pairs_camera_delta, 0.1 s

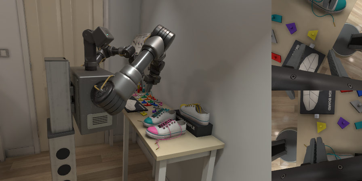R 89 -1 1227, -26 81 53, 83 -9 54, 2. L 25 -34 1322, 16 98 -10, -82 8 -56, 53. Base. Camera 507, 4 -97 -25

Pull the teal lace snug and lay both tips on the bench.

R: position x=-37 y=+59 z=+10 rotation rx=-0.8 ry=-9.3 rz=-4.2 grip=-2 | L: position x=+12 y=-35 z=+34 rotation rx=-4.3 ry=+6.3 rz=-2.9 grip=+40 | base forward=+0 left=+0 turn_left=+0.0
